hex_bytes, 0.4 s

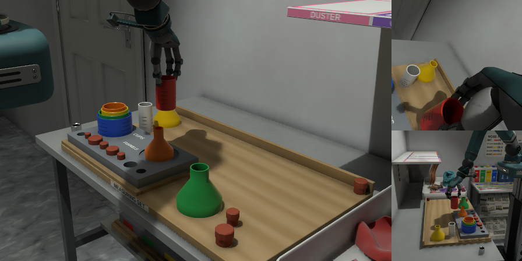R -73 264 1021, 0 100 -1, 42 1 91, 43, tips 15 15 124, 21 73 125, 4 74 125. Base. Camera 477, 0 37 93, 100 -1 0

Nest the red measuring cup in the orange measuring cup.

B437BE7BC7FD7E3673B40800800800800800800800800800800800800
